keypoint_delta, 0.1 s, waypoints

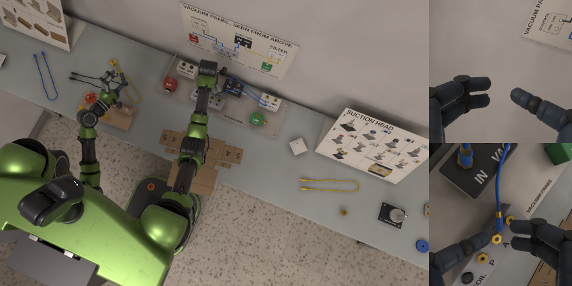R 16 1353 577, 29 92 -28, 35 -37 -86, 22, tips 0 -20 130, 12 19 131, -12 19 131. L -392 1115 560, 47 -52 71, 45 84 31, 23, tips 0 20 130, 12 -19 130, -12 -19 131. Base. Camera 1438, 0 97 23, 100 0 0

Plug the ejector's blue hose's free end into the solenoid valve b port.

R500500501499502502502498494t500500500i500500500m500500500 L501500499502504502497496500t500500500i500500500m500499500 B500499500
